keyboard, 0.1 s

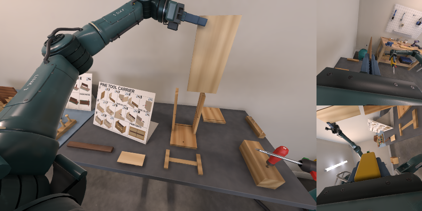R 390 256 108, -90 0 44, 0 100 0, 42. L 152 -20 477, 95 24 -19, -19 0 -98, 3. Base. Head 26 34. Camera 558, 0 56 83, 100 0 0

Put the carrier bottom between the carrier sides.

R> x10 L> x3 B 15 12 0.2
